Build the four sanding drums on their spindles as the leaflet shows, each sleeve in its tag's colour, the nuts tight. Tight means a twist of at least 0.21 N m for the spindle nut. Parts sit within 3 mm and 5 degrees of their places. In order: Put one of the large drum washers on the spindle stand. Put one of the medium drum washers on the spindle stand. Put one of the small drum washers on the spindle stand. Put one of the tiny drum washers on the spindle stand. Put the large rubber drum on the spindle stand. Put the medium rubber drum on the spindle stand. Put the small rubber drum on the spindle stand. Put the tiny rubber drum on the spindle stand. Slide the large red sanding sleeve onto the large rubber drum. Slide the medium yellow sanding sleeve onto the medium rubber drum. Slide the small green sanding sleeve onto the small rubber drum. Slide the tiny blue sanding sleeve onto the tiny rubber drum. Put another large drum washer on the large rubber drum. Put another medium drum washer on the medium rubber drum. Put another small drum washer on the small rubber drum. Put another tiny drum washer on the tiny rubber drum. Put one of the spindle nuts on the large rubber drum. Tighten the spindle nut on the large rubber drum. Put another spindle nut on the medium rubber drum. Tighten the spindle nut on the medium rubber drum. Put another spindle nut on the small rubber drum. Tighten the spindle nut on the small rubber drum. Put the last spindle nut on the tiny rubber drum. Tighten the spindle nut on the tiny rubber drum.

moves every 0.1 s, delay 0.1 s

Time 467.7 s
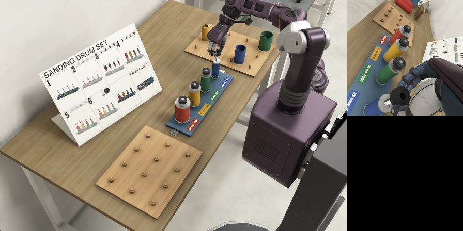C548 R544744553500600500428500431025t512520604i520558606m506558605r492536547l482535542e600690521

R501508498t502514496i499490497m500494498r500500499
R500505498t501512497i499491498m500495499
R499504499t501511497i499492498m500496499
R500504498
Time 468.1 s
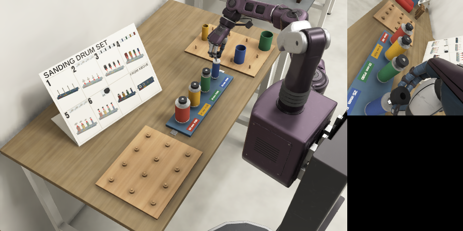C548 R544747553498600502428500431025t512520604i520558605m506558605r492536547l482535542e601691521

hold
hold
Rt502512497
Rt502513497i499491498
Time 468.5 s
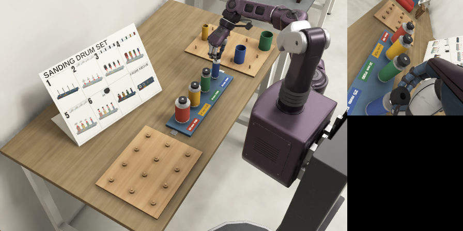C548 R544748553498600502428500431025t512520604i520558605m506558605r492536547l482535542e601691521

Rm500495499
R499501499t502515496m500495498
R499503499499500499500
R499505499i498490497m499494498
R500505499499500499500
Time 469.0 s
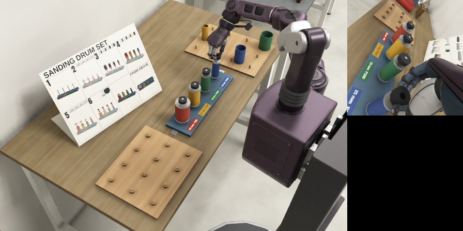C548 R544749553499600501428500431025t512520604i521558606m506558605r492536547l482535542e600692521

R500504499499511499500
R500502499500531499500e530494497
R501501499501547500500t502517496
R501501499500553501500t502519495i498489497m500494498
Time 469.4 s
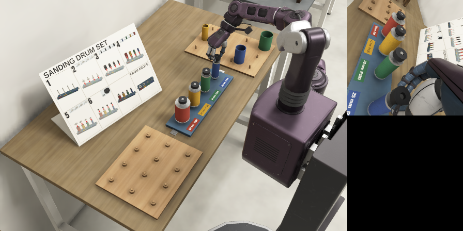C548 R544751553501600500412501452025t512520604i520557605m505557605r492536547l482535542e604692521

R501501499500551501500t502521494i498488497m500493498
R500501499500546500500t503521494m500492498
R500501499500542500500i498487497
R500501499500540500500i498487496m500491497
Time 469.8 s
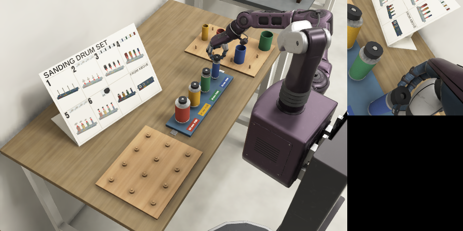C548 R544751553501600500402501517024t511521604i520558605m505558605r492536547l482535542e620689517

R500502498500540500500
R499502498500541500500
R500501499500546500500
R500501499500551500500e487508506
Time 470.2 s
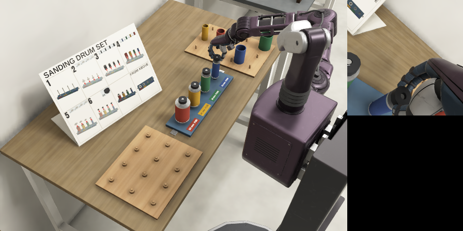C548 R544751553500600499426501567024t511521604i521557605m505558605r492536547l482535542e622687516

R500501499501553500500
R500501499501553500500e466502510
R499501499500552499500
R499502498500551499500
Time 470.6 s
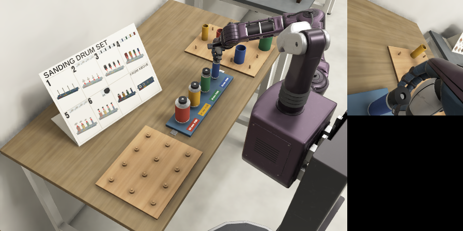C548 R544751553499600499489500599024t511521604i521557605m505558605r492536547l482535542e614689519

R499502498500551499500e439457503
R500501499500550499500t506520494e435450496
R501499500501536499500
R501500500501516499500e481490497
